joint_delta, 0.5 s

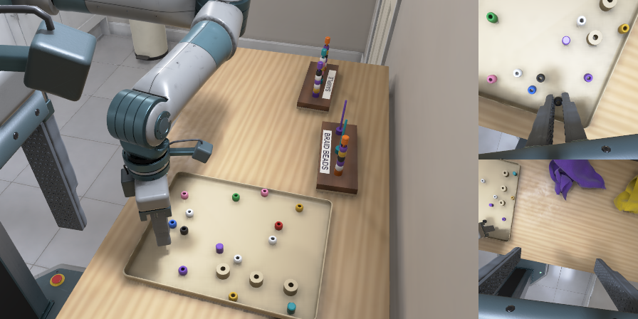R joints 120 56 -89 114 -63 106 -118, 479 -313 369, 0 0 -100, 0 -100 0, 128. L joints 82 15 -95 117 -100 88 -54, 449 -17 47, 0 0 -100, 39 -92 0, 14. Torso joints 754. Base. Camera 669 -450 655, -13 72 -68, 98 18 0

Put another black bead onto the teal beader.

R499501500501499499499500 L550613528438564504320486 T501 B500500500
